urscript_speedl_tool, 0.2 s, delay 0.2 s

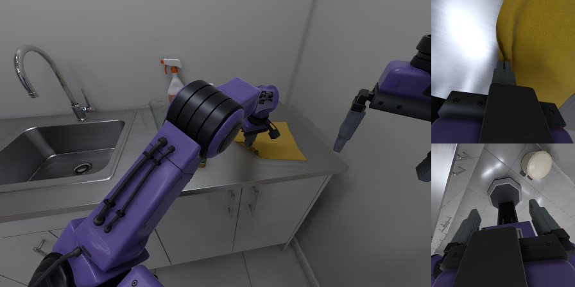R 248 178 194, 0 100 0, 82 0 -58, 94. L 131 432 543, -7 98 20, 94 0 35, 2. Camera 478, 0 63 78, 100 0 0

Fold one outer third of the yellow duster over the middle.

speedl(in_tool([0.000, 0.000, 0.000, 0.00, 0.00, 0.00]), a=5) # right
rq_move(0) # right
speedl(in_tool([0.000, 0.166, -0.029, -0.02, 0.62, 0.11]), a=5) # left
rq_move(247) # left
